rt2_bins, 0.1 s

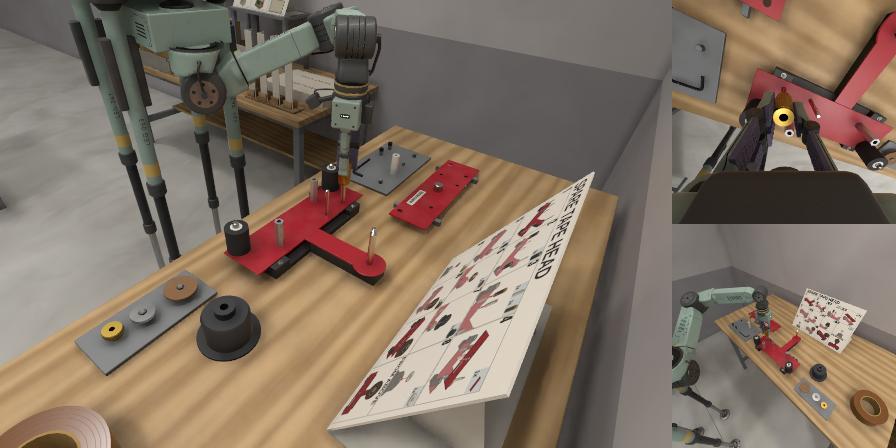R 682 77 130, 0 0 -100, 56 -83 0, 22. Base. Camera 1178 -444 522, -56 56 -61, 68 73 5

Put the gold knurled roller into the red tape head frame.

0 128 128 126 128 128 128 234 128 128 128
